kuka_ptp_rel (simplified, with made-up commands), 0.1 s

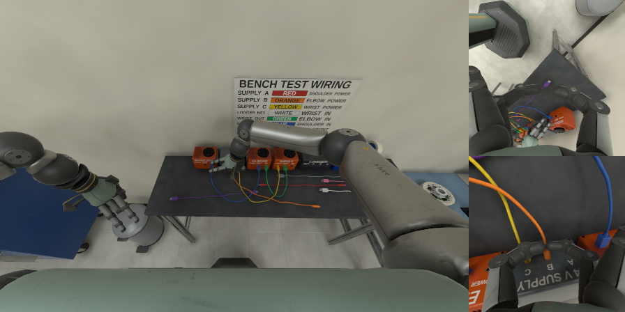R joints 74 13 -94 77 -65 -17 62, 574 18 37, 16 16 -97, 3 99 17, 0, tips 0 -11 128, 23 106 126, 0 6 130, -23 105 127. L joints 112 92 -119 127 -77 2 -20, 358 396 160, 6 -18 -98, 82 57 -5, 15, tips 0 17 129, 23 -102 130, 0 -16 131, -23 -102 130. Torso joints 846. Base. Head 0 51. Camera 132 3 707, 63 0 -78, 0 -100 0

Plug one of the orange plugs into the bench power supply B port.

R: GRIP(0.3)
R: SET_thumb({thumb_x 0.0, thumb_y -4.3, thumb_z 3.3})
R: SET_index({index_x 0.0, index_y -2.8, index_z 2.8})
R: SET_middle({middle_x 0.0, middle_y 16.8, middle_z 9.0})
R: SET_ring({ring_x 0.0, ring_y -4.1, ring_z 4.2})
L: PTP_REL {A1 -0.52, A2 -1.32, A3 -0.16, A4 0.48, A5 0.83, A6 -0.06, A7 0.64}
L: GRIP(17.2)
L: SET_thumb({thumb_x 0.0, thumb_y 1.6, thumb_z -0.1})
